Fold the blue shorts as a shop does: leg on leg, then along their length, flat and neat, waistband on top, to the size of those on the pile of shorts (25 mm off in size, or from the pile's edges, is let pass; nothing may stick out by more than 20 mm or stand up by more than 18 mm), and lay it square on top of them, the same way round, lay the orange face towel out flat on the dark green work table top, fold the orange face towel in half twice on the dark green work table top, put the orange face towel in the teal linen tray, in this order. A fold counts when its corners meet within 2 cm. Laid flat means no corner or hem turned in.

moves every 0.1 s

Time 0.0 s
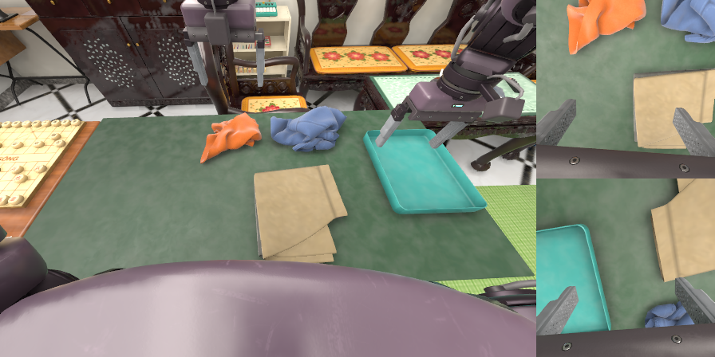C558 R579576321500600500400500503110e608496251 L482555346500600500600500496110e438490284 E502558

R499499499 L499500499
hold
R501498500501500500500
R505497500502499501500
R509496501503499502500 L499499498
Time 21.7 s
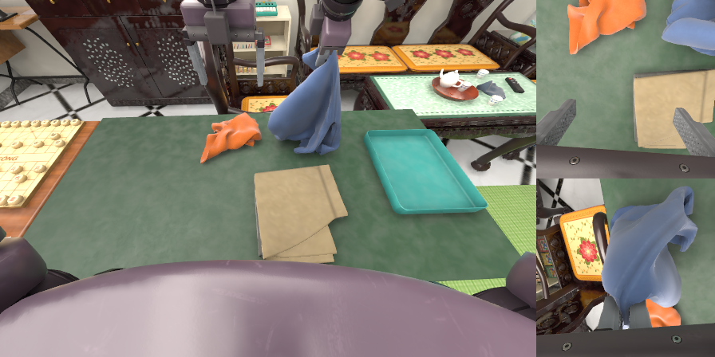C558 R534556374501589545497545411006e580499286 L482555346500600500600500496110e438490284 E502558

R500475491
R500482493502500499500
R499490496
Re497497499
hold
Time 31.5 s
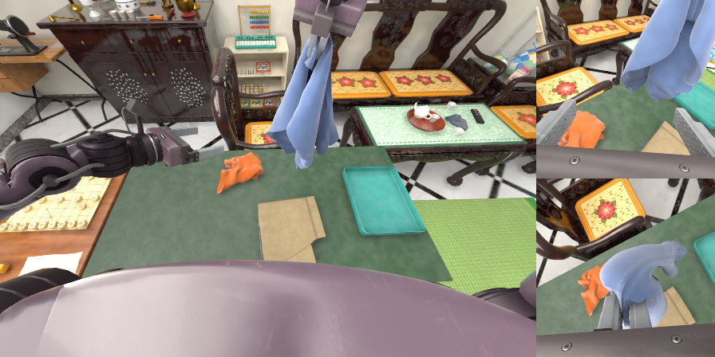C558 R528550366501590543594514469007e575489276 L461590339565543563573489432110e371558234 E502558

R500499497500490495500e498503505 L494509494509505495500
R499499497500490495500 L493509495510505495500e501496489
R499499497499490495500 L494509495510505495500
R499498497500490495500 L494508494509505496500e499491498
R500499496500490495500 L494507494509505496500
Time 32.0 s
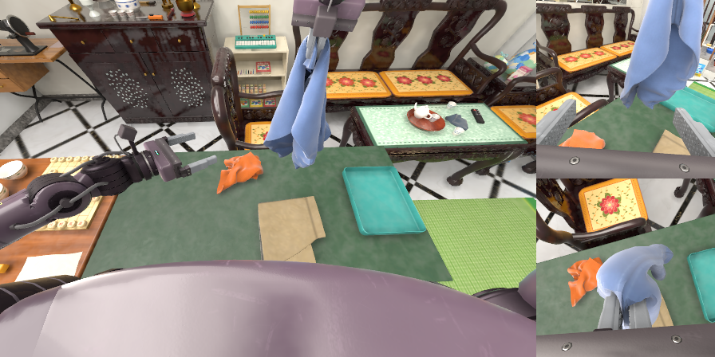C558 R527550365502590543599503489007e574489276 L457595336575524562565497424110e372556227 E502558

R501498496500492496500 L496506495507505496500e499494507
R501498497500494497500 L498504497505503497500
R501499498 L500503498503501499500
L501501498
hold
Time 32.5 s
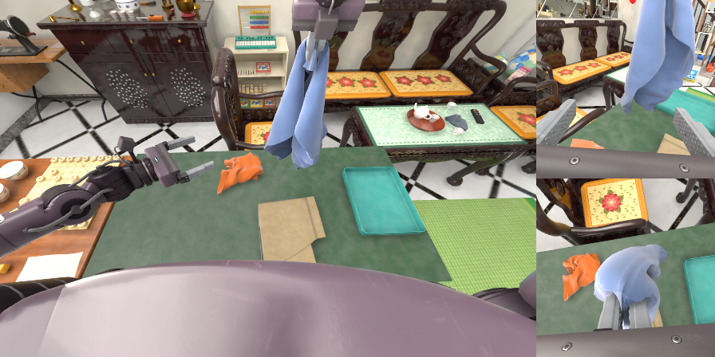C558 R527551365502591542600500496007e574488276 L456598335578518560561500421110e372555228 E502558

hold
hold
hold
R502498498 L501498498
R503498498 L502498498
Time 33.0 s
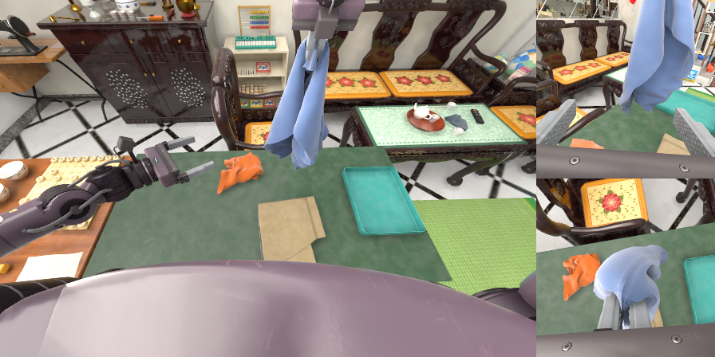C558 R527550365502591542600500496007e574488276 L456598335578518561562500421110e372555228 E502558

hold
hold
L501499498
hold
hold
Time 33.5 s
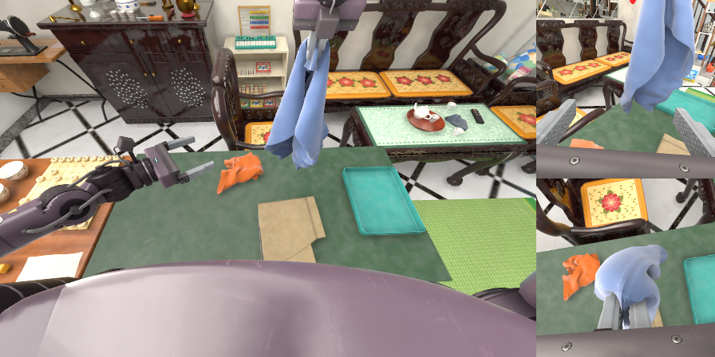C558 R527550364502591542600500496007e574488276 L456598335578518561562500421110e372555228 E502558

hold
hold
hold
hold
hold
hold
